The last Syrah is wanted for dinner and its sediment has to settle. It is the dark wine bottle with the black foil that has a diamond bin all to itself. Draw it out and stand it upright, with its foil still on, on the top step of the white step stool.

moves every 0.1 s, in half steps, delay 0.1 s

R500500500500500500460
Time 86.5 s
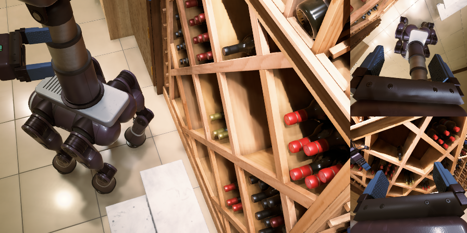C554 R429636394596507526525506403094e305665391 L479672503500600500457500410094e482545535

R508502502500500500460
R523508503498500501460
R546516508498500504500
R571524514499500505460
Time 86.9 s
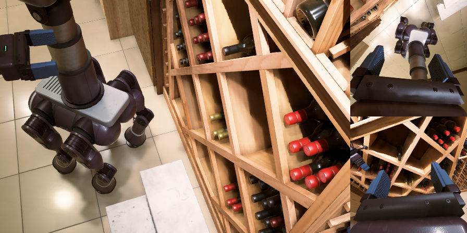C554 R434637395596509526525506403071e308662386 L478672503500600500457500410094e482545535

R586530519498500508468e567446421
R588532523496500509500e586468429
R585532527496498509500e598514450
R584534532496498509500e608558471
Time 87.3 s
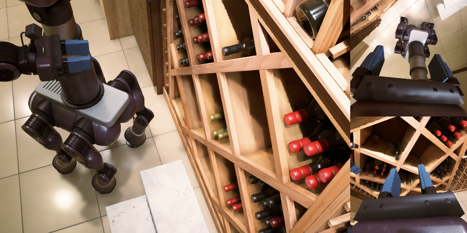C554 R455645401595515527526505404039e326656372 L479672503500600500457500410094e482545535

R588536539497498511500
R591538544495498512500
R589538550494498513500
R585540554493498516500
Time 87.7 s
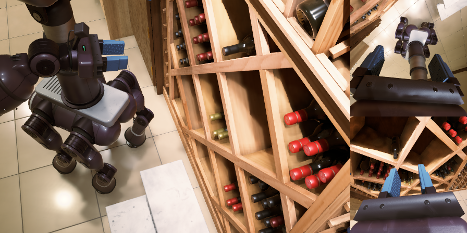C554 R472652409594523527527504404039e352672370 L479672503500600500457500410094e482545535

R583540558494498517500
R582542561494498517500e615532518
R579542563492498518500
R575542565491496517500
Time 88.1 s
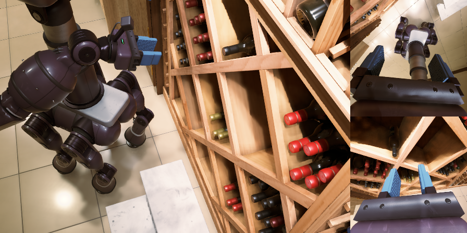C554 R490661422590535527528503404039e378680374 L479672503500600500457500410094e482545535

R573542569492496518500
R571542570492498518500
R570540568492498518500
R568542569492498518500e595486532
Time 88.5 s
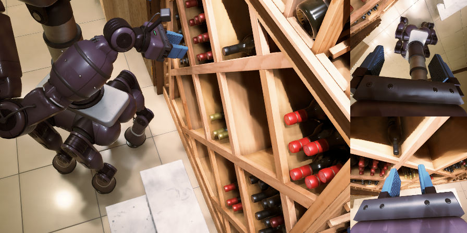C554 R507671438583550526530502404039e400683383 L479672503500600500457500410094e482545535

R568542569492498518500e594480533
R567542567492498518500
R569542566492496518500
R570540564492496518500
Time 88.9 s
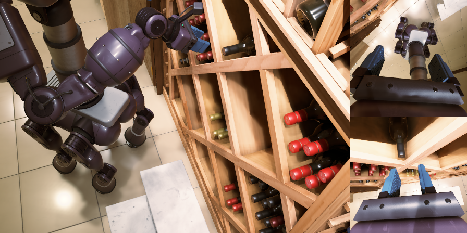C554 R523680453574562525532500405039e419679393 L479672503500600500457500410094e482545535

R570540556494498517500
R567536547496500514500
R557528534496500509500
R540518521497498506500
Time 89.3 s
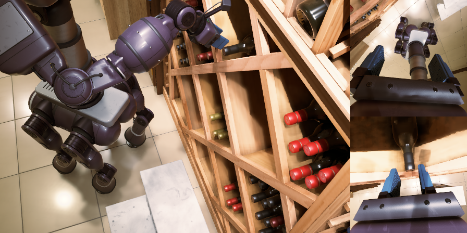C554 R535687462568570523532500405039e434675404 L479672503500600500457500410094e482545535

R524510509
R510504501
hold
hold
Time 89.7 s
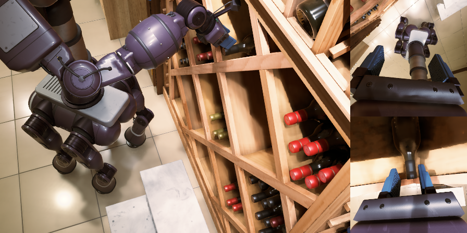C554 R538689463567571524533500406039e436674407 L479672503500600500457500410094e482545535

hold
R505510501
R511524503
R519536505500502500500
R524542505
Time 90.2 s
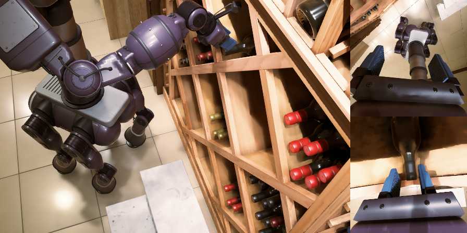C554 R540692464567571523533500406039e437675409 L479672503500600500457500410094e482545535

R522540506
R519534505
R514522504
R508512502
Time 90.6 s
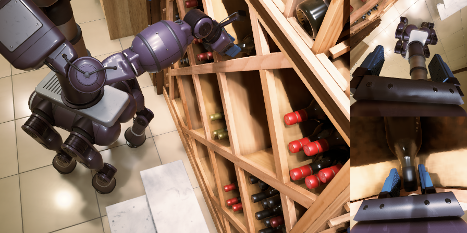C554 R545700465567571523532500405039e439676413 L479672503500600500457500410094e482545535

R504506502
hold
hold
R499500498500500500461
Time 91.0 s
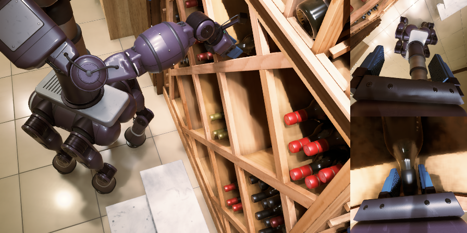C554 R545701465567571523532500405039e439676414 L479672503500600500457500410094e482545535

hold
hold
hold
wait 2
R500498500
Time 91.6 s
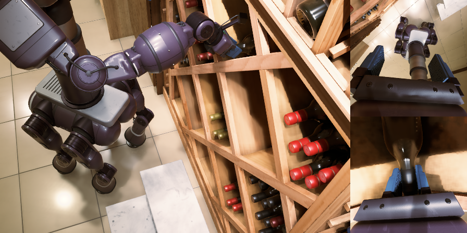C554 R545701465567571523532500405029e439676413 L479672503500600500457500410094e482545535

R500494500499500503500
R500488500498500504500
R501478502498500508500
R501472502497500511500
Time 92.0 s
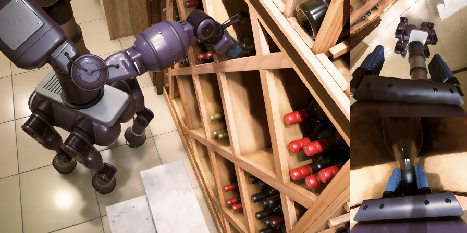C554 R546699465564574522532500405029e440674413 L479672503500600500457500410094e482545535

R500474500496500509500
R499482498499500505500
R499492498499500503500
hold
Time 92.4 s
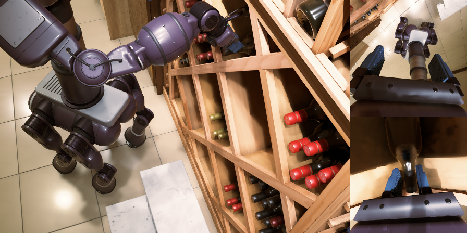C554 R545695465561576521532500405031e443671413 L479672503500600500457500410094e482545535

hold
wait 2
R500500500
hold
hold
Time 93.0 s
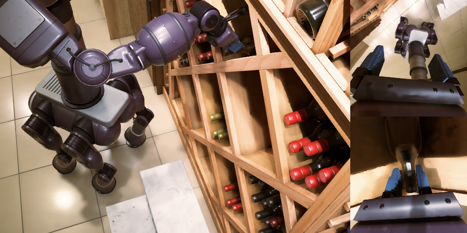C554 R545695465561577521532500405025e443671413 L479672503500600500457500410094e482545535

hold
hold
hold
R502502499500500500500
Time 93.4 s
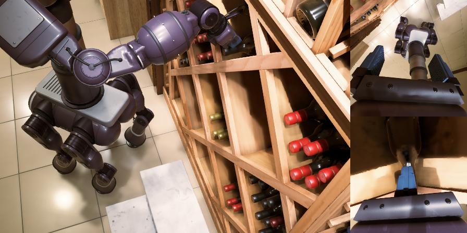C554 R545694465562576521532499405000e443670413 L478672503500600500457500410094e482545535

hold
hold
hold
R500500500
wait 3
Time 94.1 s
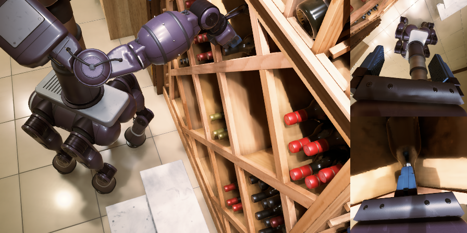C554 R545694465562576521532499405000e443670413 L479672503500600500457500410094e482545535

R500500500500500500539
hold
hold
hold
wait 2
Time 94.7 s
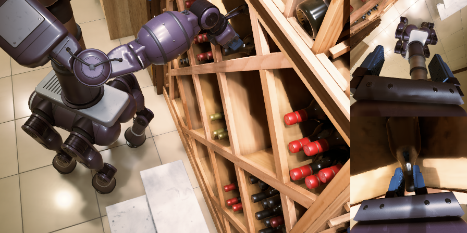C554 R545694465562576521532499405039e443670413 L479672503500600500457500410094e482545535

hold
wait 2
R500510500
R498522501502500499500
R498528501504500495500
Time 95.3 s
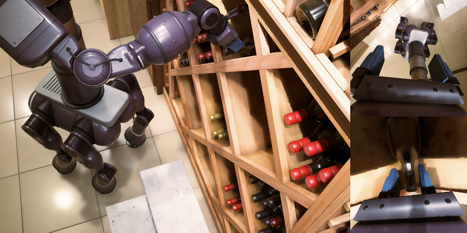C554 R545696465562576521532500405039e442671413 L479672503500600500457500410094e482545535

R498528501504500491500
R498524501504500491500
R498518501502500492500
R500508500
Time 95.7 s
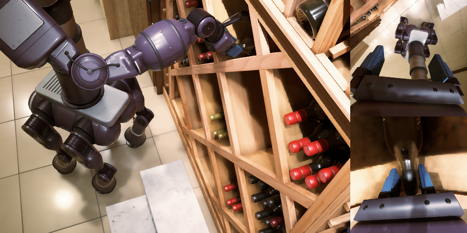C554 R545701465566572523532500405039e439676413 L479672503500600500457500410094e482545535

hold
hold
R500500500500500500461
hold
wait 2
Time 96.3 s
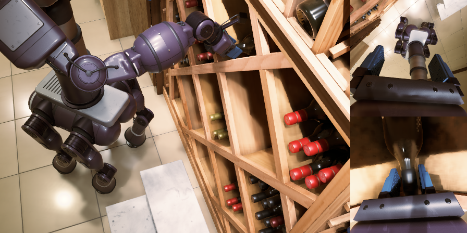C554 R545701465567571523532500405039e439676413 L479672503500600500457500410094e482545535

hold
hold
hold
R500494500499500503500
R501488502499500505500
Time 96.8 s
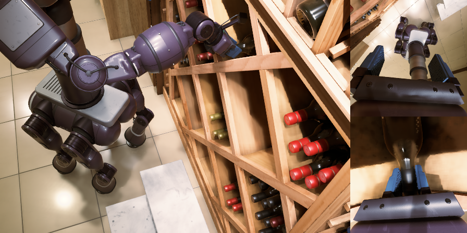C554 R545701465567571523532500405029e439676413 L479672503500600500457500410094e482545535

R501476502498500508500
R500472500497498511500
R500474500499498510500
R497484499499500505500
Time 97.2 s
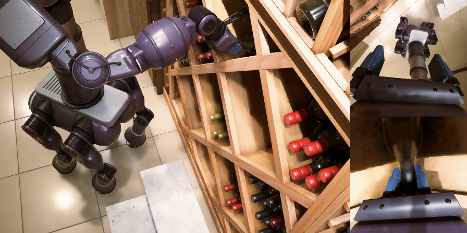C554 R545697465562575521533500406029e442672413 L479672503500600500457500410094e482545535

R497490499
hold
hold
R495496499
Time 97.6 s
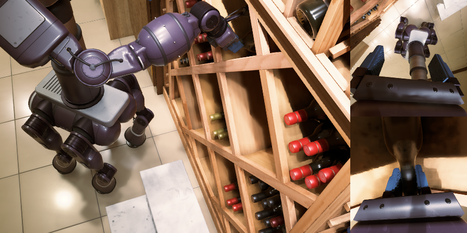C554 R546696465561577521532500405029e443671413 L479672503500600500457500410094e482545535

R489496497
R484496496
R477494493501498502500
R471494489
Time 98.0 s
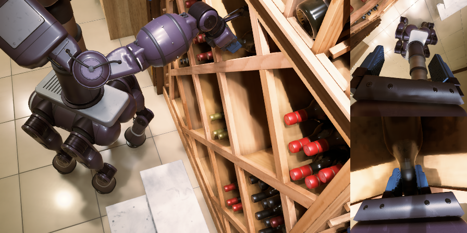C554 R542696464560577521533500405029e441672411 L479672503500600500457500410094e482545535

R465492488499500503500
R458492488
R451490484499498503500
R445490481499498503500
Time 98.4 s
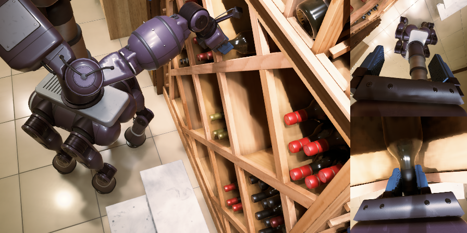C554 R535695462560578520532500405029e436674405 L479672503500600500457500410094e482545535

R441492481
R438492481499500503500
R437490479
R434490478499498503500
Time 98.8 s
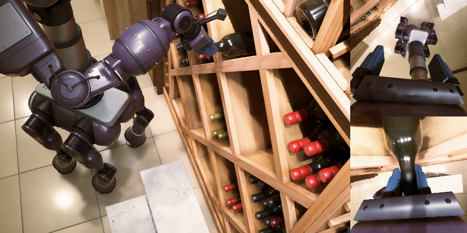C554 R522693457558579520532500405029e427676397 L479672503500600500457500410094e482545535

R434492478499498503500
R440492480
R445496481501498502500e458512476
R457500486
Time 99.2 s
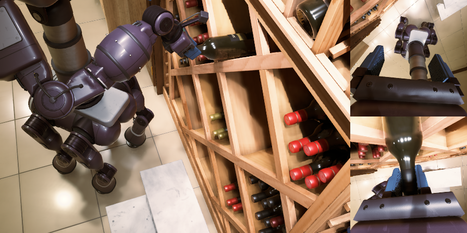C554 R509692452557580519532500405029e418679391 L479672503500600500457500410094e482545535

R468502489501498497500
R481506495502498496500
R490508499502498496500
hold
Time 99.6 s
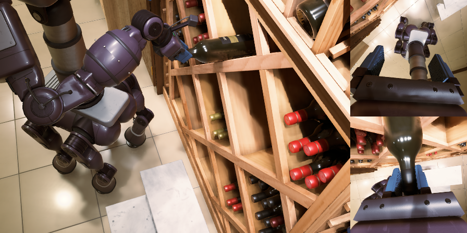C554 R504694451559578520532500405029e413681389 L479672503500600500457500410094e482545535

hold
R498498501
hold
R498500501500500500540
R498500501500500500540
R499500503500498500540
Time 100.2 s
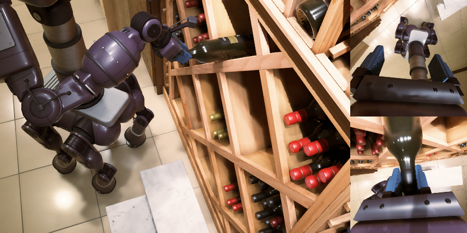C554 R504694451560578520532500405038e412681389 L479672503500600500457500410094e482545535

R500500500500498500540
R500502500501500502540
R500502500501500502527
hold
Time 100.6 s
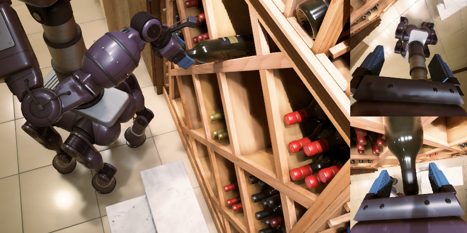C554 R504694451559578521533501406091e412681389 L479672503500600500457500410094e482545535

hold
hold
R502496499500500504500
R503492501501500509500
